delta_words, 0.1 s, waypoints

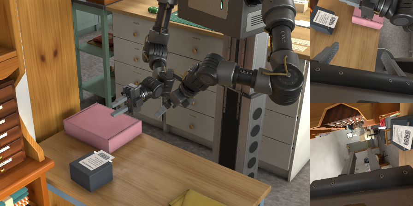R -155 869 1560, -68 7 -73, 5 100 6, 30. L 47 841 1521, -50 78 39, 61 0 79, 110. Base. Camera 1109, 0 47 88, 100 0 0

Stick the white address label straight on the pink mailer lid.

R right 5 up 1 near 12 tipaway 1 L right 10 up 15 near 9 tipnear 1 tipright 1 B500500500
